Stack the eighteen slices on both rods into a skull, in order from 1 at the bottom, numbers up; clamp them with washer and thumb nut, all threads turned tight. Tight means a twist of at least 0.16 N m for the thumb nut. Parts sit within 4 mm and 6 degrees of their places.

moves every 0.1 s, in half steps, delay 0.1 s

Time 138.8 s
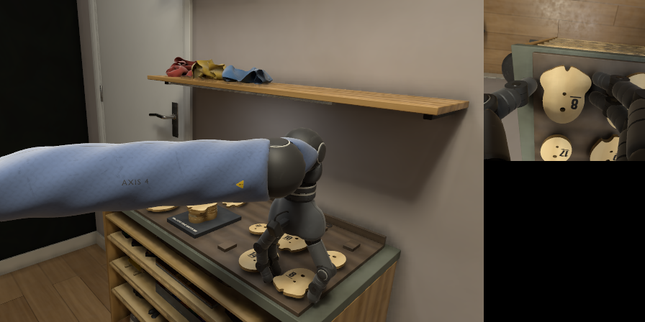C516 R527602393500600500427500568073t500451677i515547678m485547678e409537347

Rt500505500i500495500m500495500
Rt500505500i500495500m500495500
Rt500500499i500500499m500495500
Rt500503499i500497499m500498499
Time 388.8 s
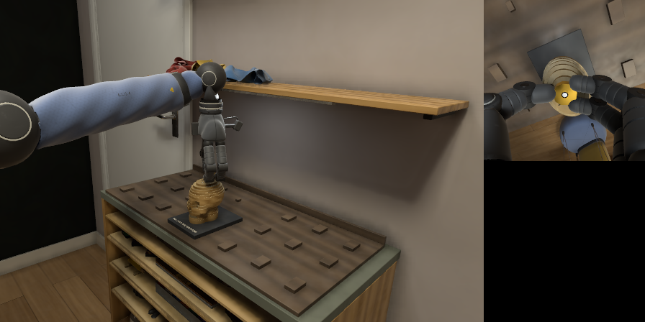C516 R481577468500600500530500405015t500478658i515515659m485516659e406526377

Rt500505498i500496499m500496499
Rt500499500i500501500m500501500
Rt500498500i500502500m500502500
Rt500497499i500503499m500503499
Rt500496499i500504499m500503499
Rt500489500i500515499m500514499
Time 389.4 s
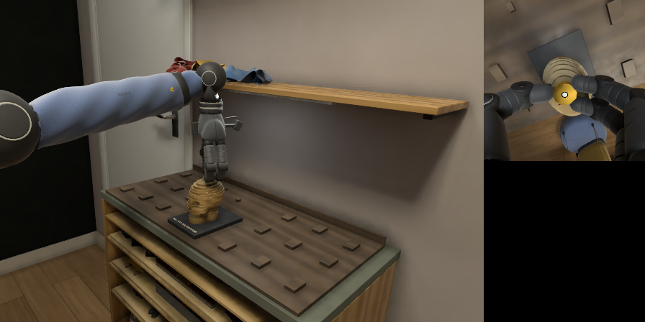C516 R481577468500600500530500405021t500475659i515518660m485519660e406526378

Rt500489502i500519500m500516500
Rt500493501i500514500m500512500
R496496497i500505501m500505501
Rt500501499
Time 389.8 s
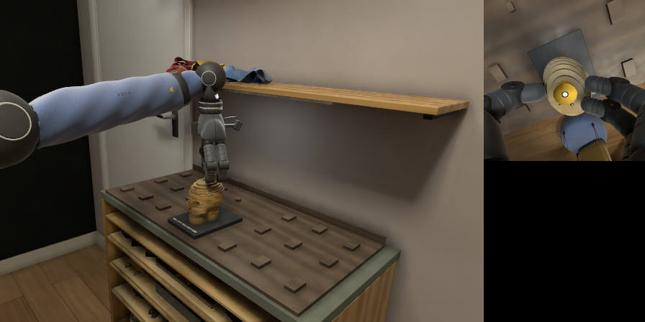C516 R481577468500600500530500404047t500465659i515535660m485533659e406526378

Ri500498500
R497492499m500499500
R497478499i500499500
R495462498
R490446494502500499500e514496487
